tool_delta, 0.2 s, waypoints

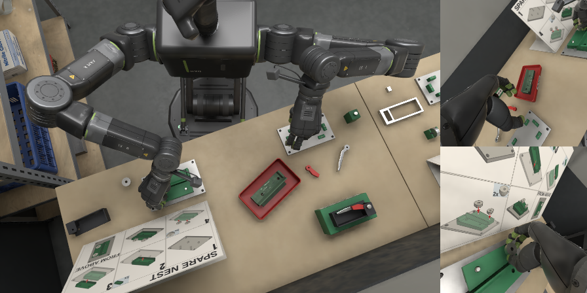R -182 959 68, 0 100 0, -56 0 -83, 17, tips 13 32 124, 30 63 125, 6 64 125, -10 41 57, -21 41 52. L 204 817 241, 0 100 0, 9 0 100, 52, tips 15 -13 124, 23 -80 125, 6 -81 125, -10 -41 66, -21 -39 59. Base. Camera 1009, 0 97 23, 100 0 0

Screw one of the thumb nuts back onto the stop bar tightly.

R502500499500500520485t511548470i490475489m499477488r499501499l500501499 L500500500500500500499t500501500i500500500m500500500r500500500l500500500 B500500500
